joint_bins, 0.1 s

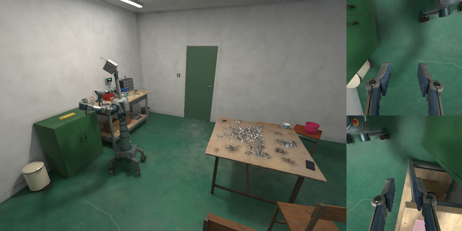R joints 118 49 -102 114 -74 89 -23, 432 -206 1043, 1 0 -100, 100 -7 1, 30. L joints 123 43 -109 113 111 -82 137, 435 169 1041, 0 -2 -100, -95 30 -1, 43. Torso joints 334. Base. Camera -979 2174 1958, 8 -92 -39, -100 -9 1

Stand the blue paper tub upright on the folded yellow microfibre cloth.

128 128 128 128 128 128 128 79 128 128 128 128 128 128 128 113 128 111 122 131
